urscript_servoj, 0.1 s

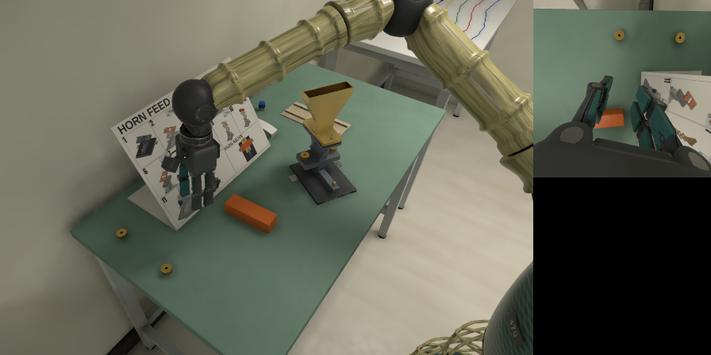R joints 126 35 52 89 -59 -69 -6, 840 -188 159, 9 10 -99, 73 -68 0, 41. Torso joints 457. Base. Camera 597 354 781, 11 -70 -70, -99 -17 1
servoj([2.1935, 0.6039, 0.8990, 1.5568, -1.0338, -1.2009, -0.1083])
rq_move(162)
set_torso([0.457])
set_base([0.000, 0.000, 0.0000])

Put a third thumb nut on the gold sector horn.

servoj([2.1240, 0.5393, 0.9098, 1.5247, -1.0514, -1.1310, -0.0937])
set_base([0.000, 0.000, 0.0001])
